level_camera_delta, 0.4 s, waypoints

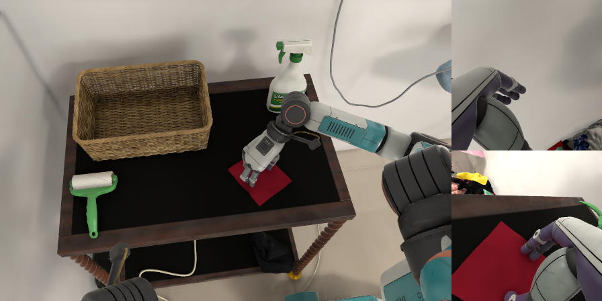R 117 928 461, 0 100 0, -76 0 -65, 56, tips 15 12 122, 24 83 123, 6 83 123, -8 31 79, -18 32 71. L -216 670 54, 0 100 0, 99 0 14, 93, tips 15 10 122, 21 -103 119, 4 -105 123, -13 -106 119, -28 -102 98. Camera 943, 2 87 50, 100 -3 0

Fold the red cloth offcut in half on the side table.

R500500500500500500489t500505500i500492500m500494500r500500500l500500500 L500500499
